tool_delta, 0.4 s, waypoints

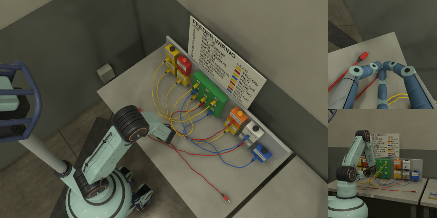R -211 1256 493, -67 50 55, 36 -43 83, 3, tips 0 -10 147, 9 5 147, -8 5 147. Base. Camera 1343, -5 92 40, 100 5 0

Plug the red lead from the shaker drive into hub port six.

R504488514500500500528t500486500i512507500m487507500
